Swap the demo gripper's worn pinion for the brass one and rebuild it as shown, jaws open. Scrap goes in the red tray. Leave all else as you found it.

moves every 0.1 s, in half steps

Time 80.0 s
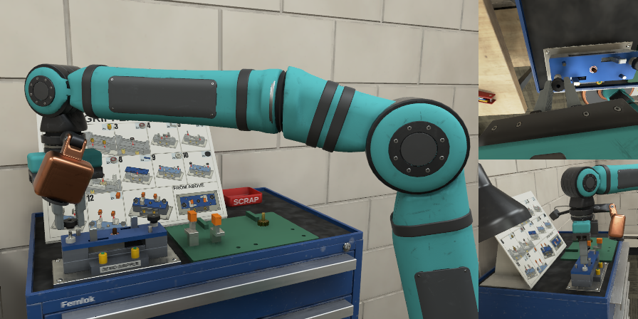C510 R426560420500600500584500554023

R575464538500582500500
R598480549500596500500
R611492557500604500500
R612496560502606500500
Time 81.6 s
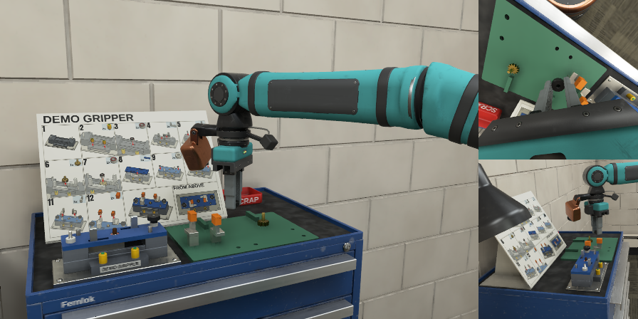C510 R498565459500600499458499409023

R521588509502568500500
R508566503
R502540500
R502526498
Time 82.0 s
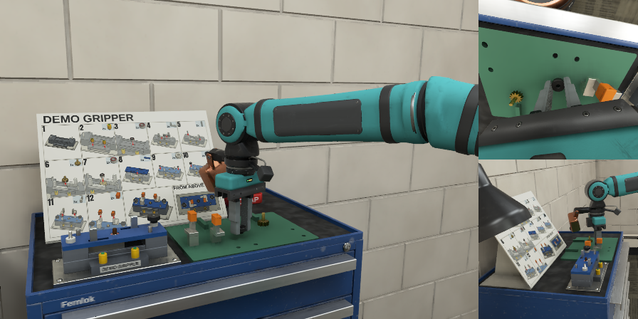C510 R500579460500600500433500426023

R502514498500500500500
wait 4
R500498498
hold
hold
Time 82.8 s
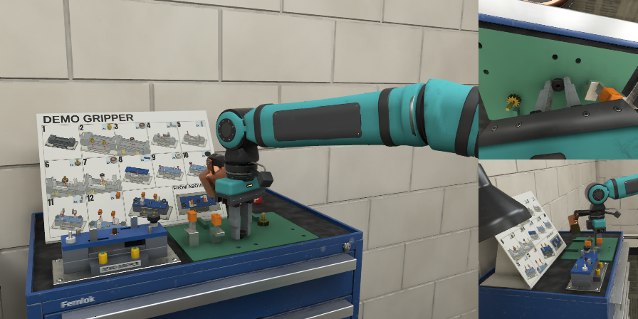C510 R500581460500600500433500426023

R500500500
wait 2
R500500498500500500514
R500500498500500500510
hold
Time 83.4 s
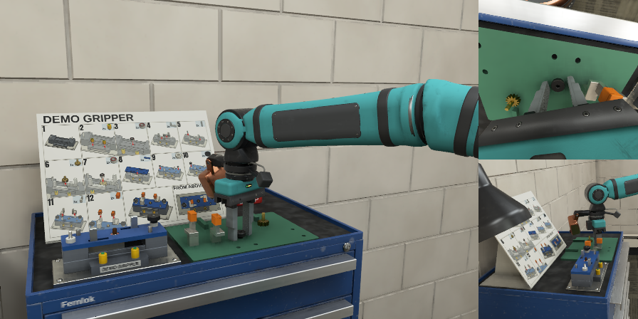C510 R500581460500600500433500426033

hold
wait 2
R502480498
R500460498500508500500
R496428497500546500500
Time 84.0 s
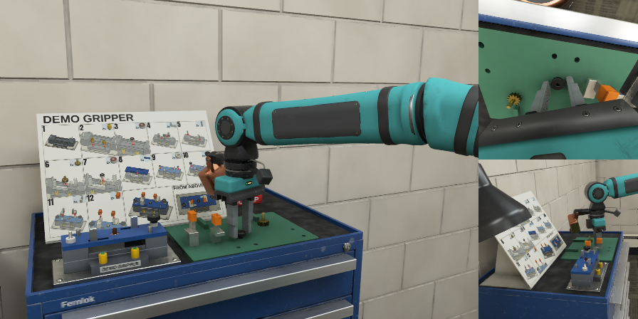C510 R500578460500600500432500427033

R489406494500588500500
R472400488500614500500
R455408479500618500500
R436430472500614500500
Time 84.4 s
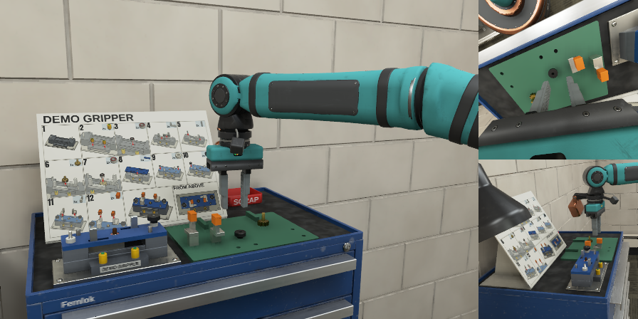C510 R495562458500600500402500479033

R424452466500612500500
R415472461500612500500
R411486460500612500500
R409494460500610500500
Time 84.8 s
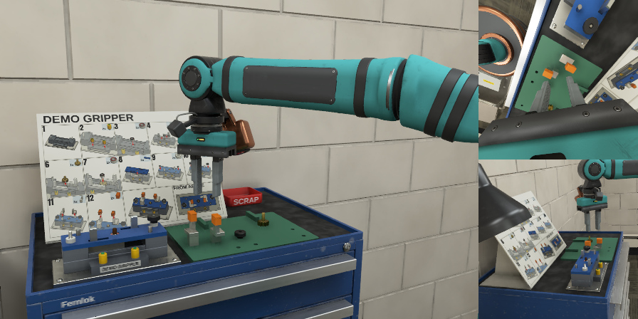C510 R481555452500600501412500547033

R407498459498612500500
R405500457498614502500
R411510460500612502500
R424522466500604502500
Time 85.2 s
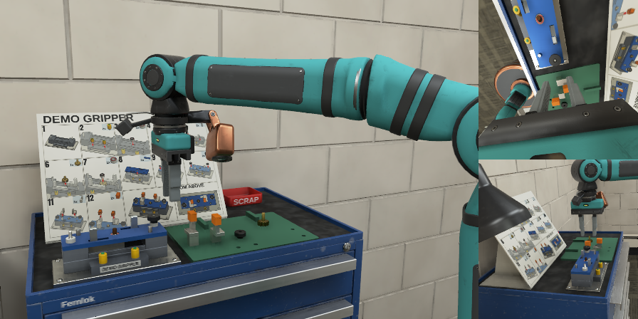C510 R464556445500600501463500593033

R451536478500572500500
R477544488498536502500
R496542497
R504532499
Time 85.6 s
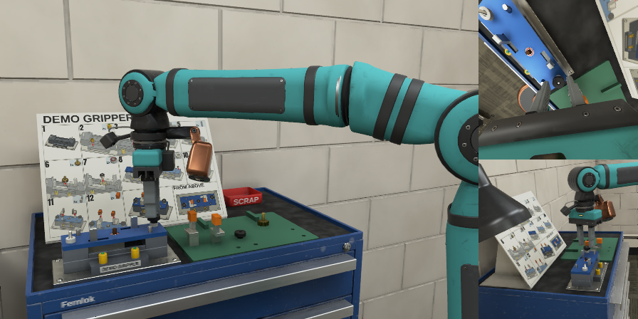C510 R457563442500600500494500600033

R504520499
R502508500500500500500
R502500500
hold
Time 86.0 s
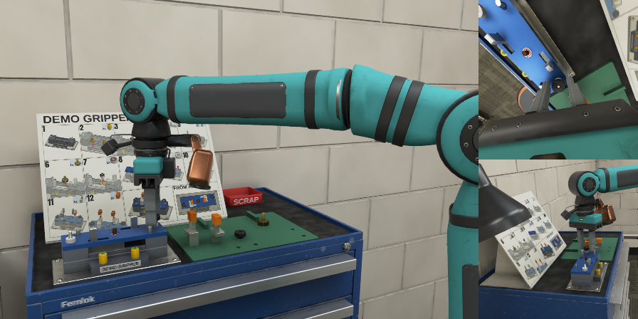C510 R457566442500600500494500600033

hold
hold
hold
R504496501
hold
hold
hold
hold
hold
R504498499
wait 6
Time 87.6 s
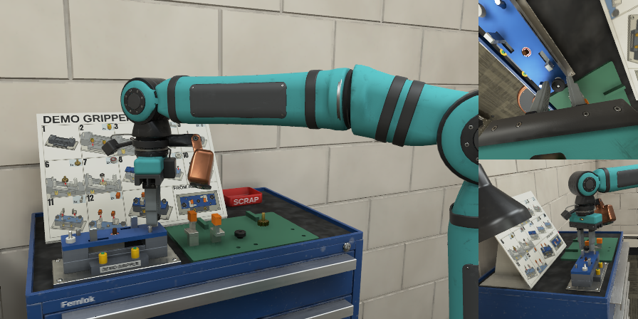C510 R457566442500600500494500600033

R502498500500500500467
hold
hold
hold
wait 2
